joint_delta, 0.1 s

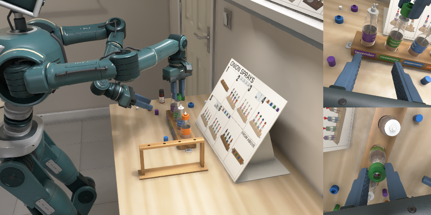R joints 94 9 -95 60 -84 89 -69, 565 -40 996, 0 0 -100, -87 -50 0, 26. L joints 94 7 -122 119 -156 94 -53, 452 2 950, 88 -1 -48, -1 -100 0, 49. Torso joints 413. Base. Camera 301 -1313 1575, 14 89 -44, 98 -17 -4

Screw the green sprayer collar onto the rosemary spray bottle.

R508500504498504508498474 B500500500
